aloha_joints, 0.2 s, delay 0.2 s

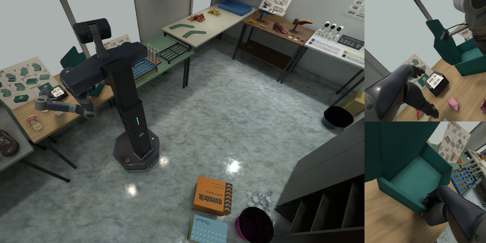R joints -39 36 -18 72 -18 -114 100, 424 67 845, -9 13 -99, 57 -80 -16, 4, tips 15 36 124, 22 55 125, 4 55 124, -12 54 122, -27 52 109. L joints 14 12 41 109 58 -95 -62, 438 331 953, 45 -21 -86, -79 36 -50, 96, tips 15 12 123, 21 -106 124, 4 -106 125, -13 -107 122, -28 -104 102. Torso joints 596. Base. Camera -930 407 1976, 36 -47 -80, -75 -66 5
[0.246, 0.205, 0.718, 1.903, 1.015, -1.660, -1.080, 1.00, 0.015, 0.012, 0.123, 0.021, -0.106, 0.124, 0.004, -0.106, 0.125, -0.013, -0.107, 0.122, -0.028, -0.104, 0.102, -0.677, 0.632, -0.306, 1.259, -0.317, -1.996, 1.751, 0.05, 0.015, 0.036, 0.124, 0.022, 0.055, 0.125, 0.004, 0.055, 0.124, -0.012, 0.054, 0.122, -0.027, 0.052, 0.109, 0.596, 0.000, 0.000, 0.000]

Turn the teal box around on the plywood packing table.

[0.246, 0.206, 0.718, 1.903, 1.015, -1.660, -1.080, 1.00, 0.015, 0.012, 0.123, 0.021, -0.106, 0.124, 0.004, -0.106, 0.125, -0.013, -0.107, 0.122, -0.028, -0.104, 0.102, -0.753, 0.815, -0.204, 0.942, -0.295, -1.986, 2.020, 0.00, 0.017, 0.063, 0.112, 0.020, 0.042, 0.120, 0.004, 0.049, 0.121, -0.012, 0.051, 0.120, -0.027, 0.052, 0.108, 0.596, 0.000, 0.000, 0.000]
